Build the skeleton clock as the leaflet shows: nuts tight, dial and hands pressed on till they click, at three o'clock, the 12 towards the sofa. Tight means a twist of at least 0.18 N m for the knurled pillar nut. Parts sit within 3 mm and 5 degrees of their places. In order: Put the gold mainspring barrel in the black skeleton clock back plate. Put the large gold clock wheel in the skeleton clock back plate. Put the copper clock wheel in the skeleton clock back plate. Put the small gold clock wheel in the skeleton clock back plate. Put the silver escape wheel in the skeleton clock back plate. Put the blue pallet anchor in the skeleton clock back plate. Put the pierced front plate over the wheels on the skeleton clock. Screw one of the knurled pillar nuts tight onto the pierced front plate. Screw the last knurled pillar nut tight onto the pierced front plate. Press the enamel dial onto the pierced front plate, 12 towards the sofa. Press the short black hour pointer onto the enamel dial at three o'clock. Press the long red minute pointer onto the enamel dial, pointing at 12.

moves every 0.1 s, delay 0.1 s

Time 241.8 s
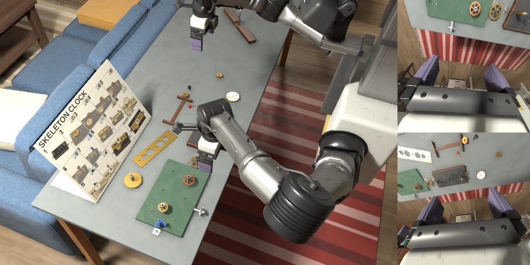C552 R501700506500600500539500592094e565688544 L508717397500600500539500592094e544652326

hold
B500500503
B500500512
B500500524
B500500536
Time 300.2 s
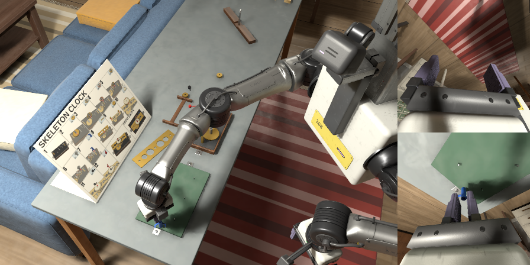C552 R466769374500600500582500557017e511714442 L565717326500600500464500593094e639652299

R499504500500500500511
R498509499
R499513499500500501500
R500513499
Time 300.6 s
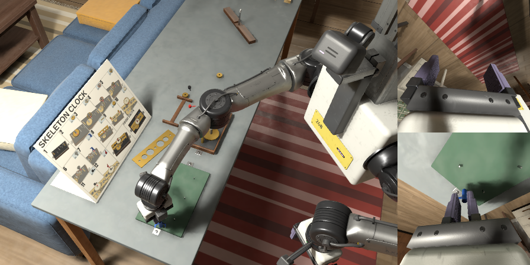C552 R465772374500600500582500557017e511716441 L565717326500600500464500593094e639652299

R500510500
hold
hold
hold
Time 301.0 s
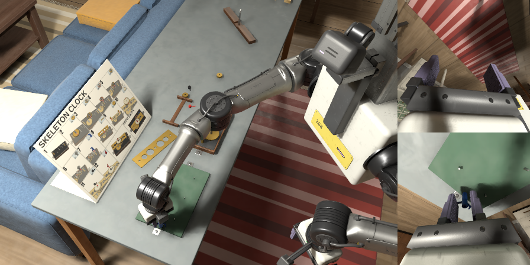C552 R465775374499600500582500557028e511718440 L565717326500600500464500593094e639652299

hold
hold
R499500501500500500480
hold
R500500500
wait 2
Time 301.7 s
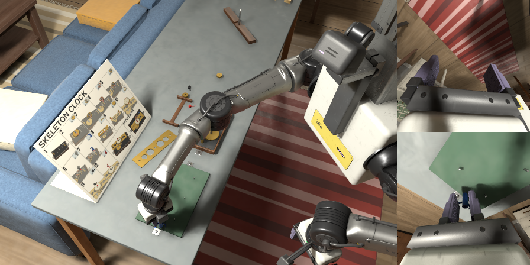C552 R465775374499600500583500556014e511718440 L565717326500600500464500593094e639652299

hold
hold
R500500500500500500496
R500497500
R500492500
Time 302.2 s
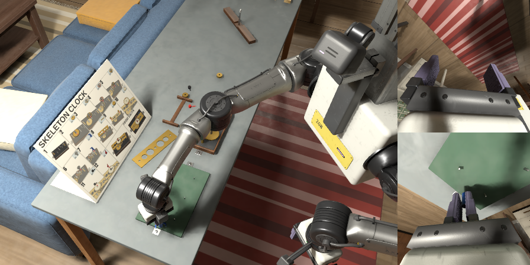C552 R465774374499600500582500557011e511717441 L565717326500600500464500593094e639652299

R500486500
R499481500
R499480500
R500482500
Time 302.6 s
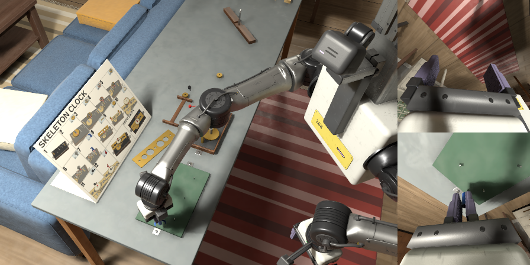C552 R465767374499600500583501556011e511714441 L565717326500600500464500593094e639652299

R500487500
hold
R500499500
hold
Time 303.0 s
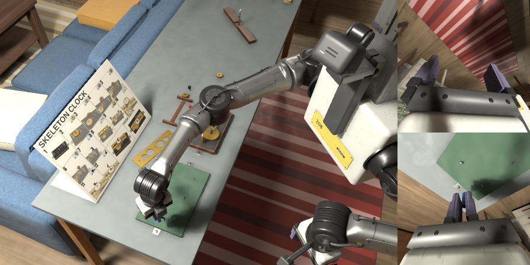C552 R465764374499600500582500557011e511712442 L565717326500600500464500593094e639652299

hold
B498498495
B494494481
B489488462
B485483447
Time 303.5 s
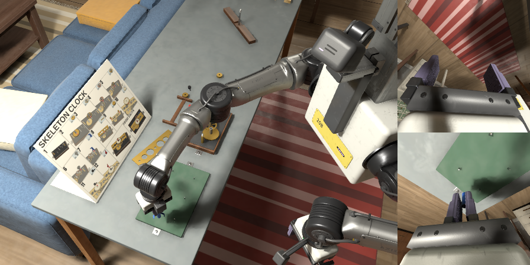C552 R464764384499600500585500552011e512712450 L560717331500600500469500595094e634652302

B483480440
B484480442
B488483453
B493489471
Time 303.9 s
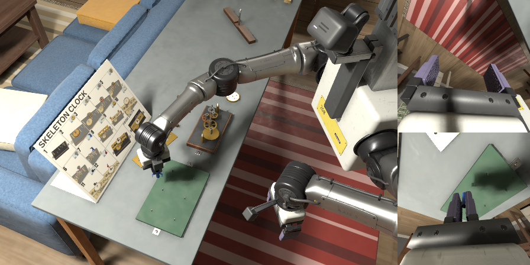C552 R462764422499600500593500538011e520712479 L549717354501600500485500599094e616652312

hold
hold
hold
hold
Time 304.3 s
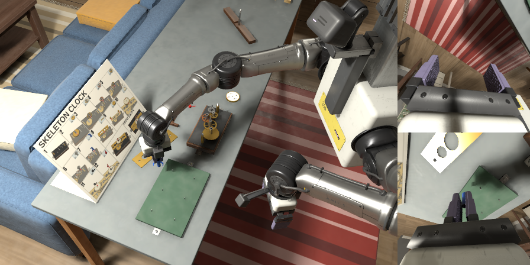C552 R462764425499600500593500536011e521712481 L547717356500600500487500599094e614652313

hold
hold
hold
hold
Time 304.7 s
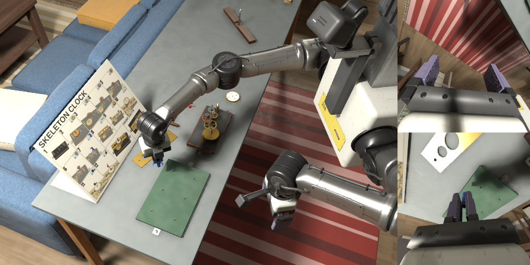C552 R462764426499600500593500536011e521712481 L547717356500600500487500599094e614652313

hold
R506499508
R513497518500501500500
R521495533500503500500
R529494544500503500500
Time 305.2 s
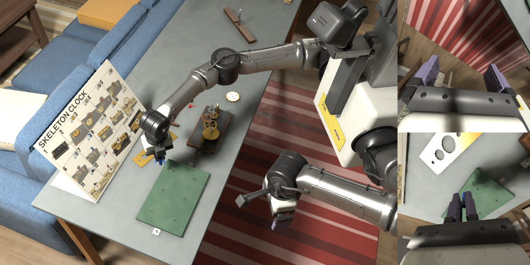C552 R465763431499600500594501535011e519710495 L547717356500600500487500599094e614652313

R535494552500503499500
R538493556500504499500
R539492557500504499500
R540492557500504499500
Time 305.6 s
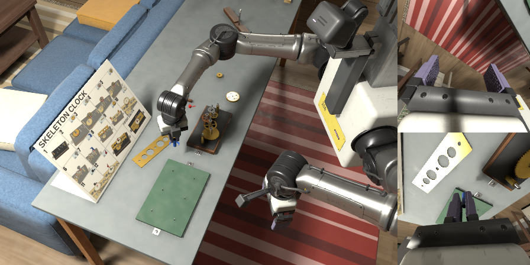C552 R479761452498600500595502530011e522707526 L547717356500600500487500599094e614652313

R540493557500504499500
R539492557500504499500
R539492557500504499500
R539494556500504499500e537495556
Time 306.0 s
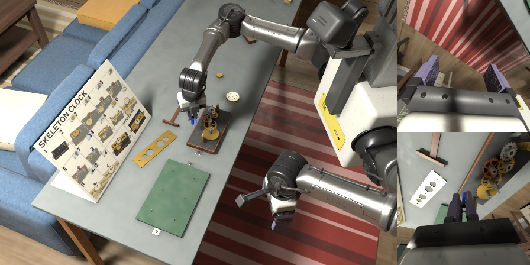C552 R496757476499600500597501525011e534705552 L547717356500600500487500599094e614652313

R536499552501504499500
R531504545501503500500
R521510530500502500500
R512514516500502499500
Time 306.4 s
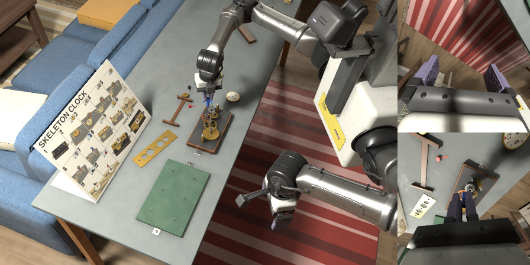C552 R509758496498600500598501520011e548706569 L547717356500600500487500599094e614652313

R504510506
hold
R500500501
hold
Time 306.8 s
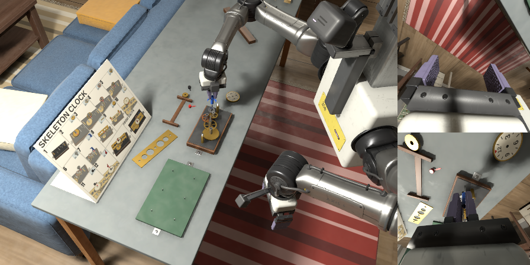C552 R511761498499600500598500519011e549707571 L547717356500600500487500599094e614652313

hold
R500502499
R500505499500499501500
R500507500
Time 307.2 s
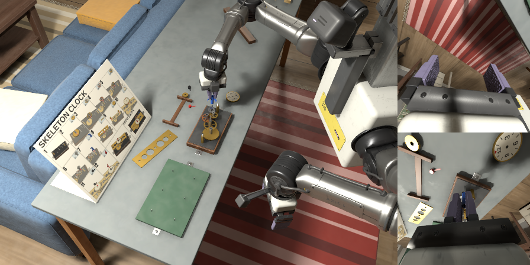C552 R511762498499600500598501519011e549707570 L547717356500600500487500599094e614652313

R500507500
R500510500
R500513500
R500514500
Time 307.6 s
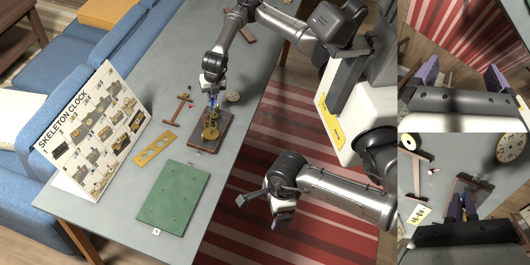C552 R511765498499600500598501520011e549709570 L547717356500600500487500599094e614652313

R500513500
R500511500
R500508501
hold
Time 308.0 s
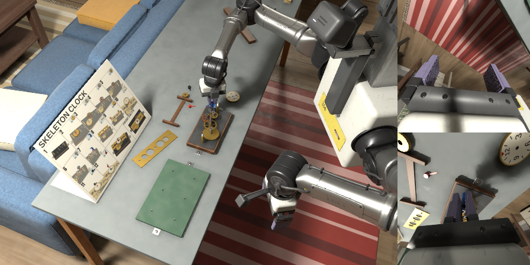C552 R511771498499600500598501520011e548711570 L547717356500600500487500599094e614652313

hold
hold
R500500501501500500515
hold
hold
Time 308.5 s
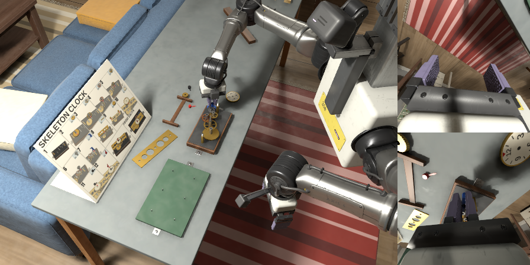C552 R511771498499600501598501520011e548711570 L547717356500600500487500599094e614652313

R500500501500500500500
hold
R500500500
hold
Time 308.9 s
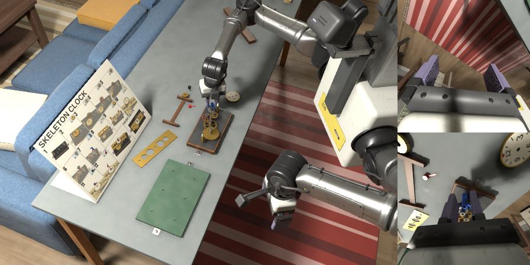C552 R511771498499600501598501520026e548711570 L547717356500600500487500599094e614652313

hold
R500495500
R500485500
R495472496500503500500e497486497 Le501500500
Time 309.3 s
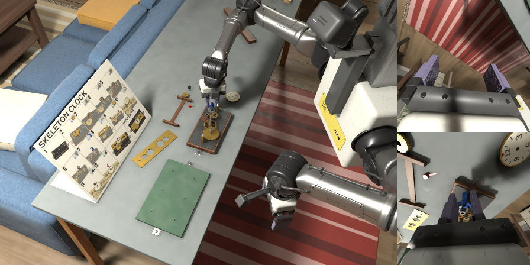C552 R511768498499600501598501520026e548710570 L547717356500600500487500599094e614652313

R487461489500509500500e490482490
R474467478500515500500e479485478
R461488466499519499500e469493465
R454509459499521499500
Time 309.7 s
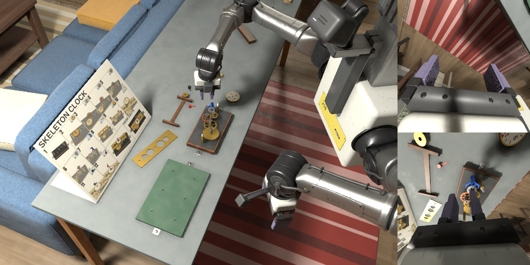C552 R501757490499600500600501501026e540704561 L547717356500600500487500599094e614651313

R451519457500522500500
R451523458500523501500
R451525459500523501500
R452526459500522501500
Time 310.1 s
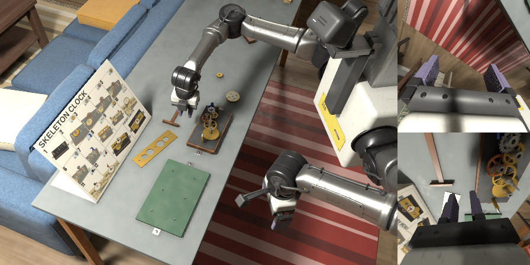C552 R481766472500600500595500468026e527709539 L547717356500600500487500599094e614651313

R452525458500522501500
R454525460500521501500
R458523464499519501500
R466521472499516501500
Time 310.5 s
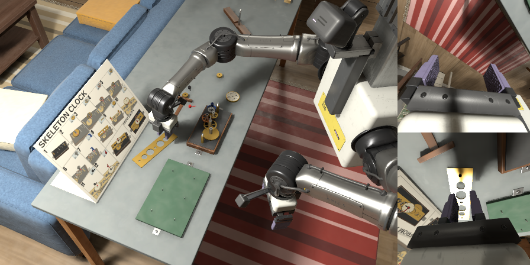C552 R462775456500600500581500442026e520717512 L547717356500600500487500599094e614651313

R477517481500511501500
R488512490500506501500
R495506497
hold
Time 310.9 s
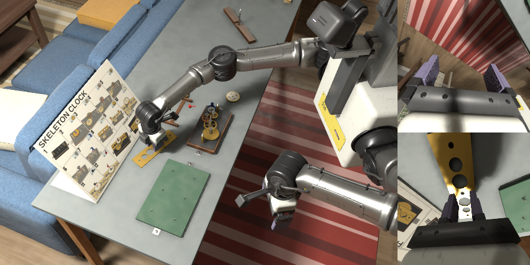C552 R456780450500600500574500433026e520720499 L547717356500600500487500599094e614651313

hold
hold
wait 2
R499501500
hold
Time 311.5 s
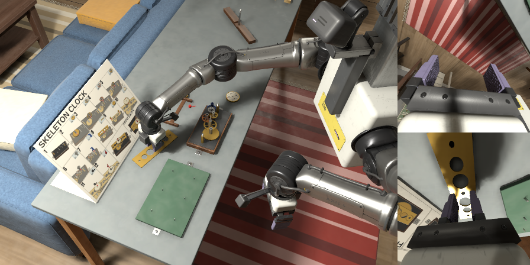C552 R456780451500600500574500433026e520720499 L547717356500600500487500599094e614651313

hold
hold
R500501499500500500540
R500502499501500500540
R500503499501500500540
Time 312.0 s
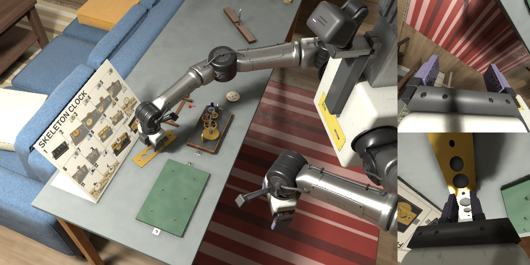C552 R455781450500600500575500433026e520721499 L547717356500600500487500599094e614651313

R500503500500500500540
R499503501500500500540
R499503501500501500536
R500503499
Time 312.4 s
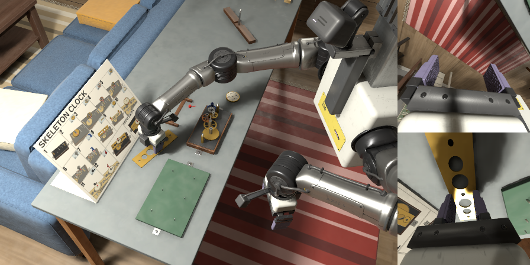C552 R455782450500600500574501433046e520721498 L547717356500600500487500599094e614651313

R500503499
hold
R500503500
R500505500
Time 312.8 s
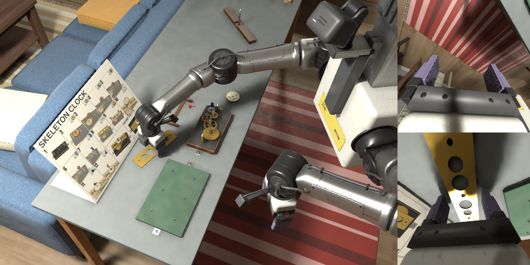C552 R455783450500600500574501433069e520722497 L547717356500600500487500599094e614651313

R500506500
R500504500
hold
hold
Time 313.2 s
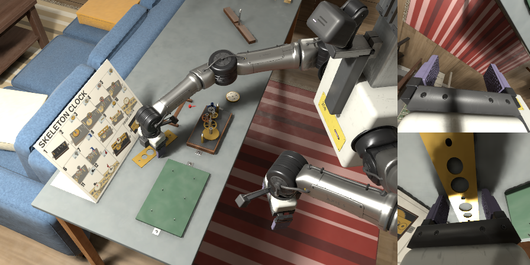C552 R455785450500600500574501433069e520723497 L547717356500600500487500599094e614651313

hold
R500500499500500500478
hold
R500500500
hold
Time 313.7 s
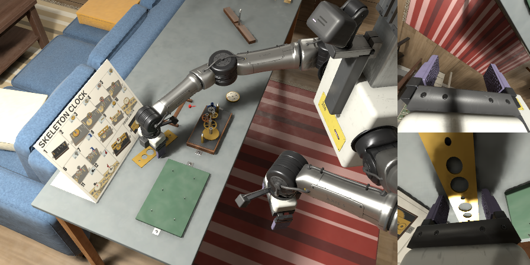C552 R455785450500600500574501433064e520723497 L547717356500600500487500599094e614651313

hold
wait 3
R500498500500500500490
R500496500
R500492500
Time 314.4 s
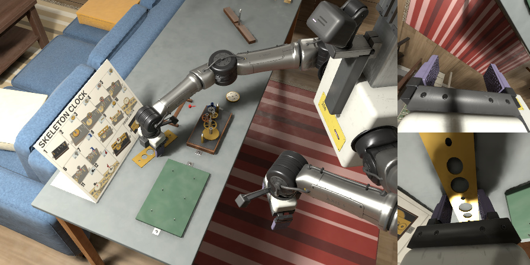C552 R455785450500600500574501433054e520723497 L547717356500600500487500599094e614652313

R499487500
R499484500
R500483500
R500487500
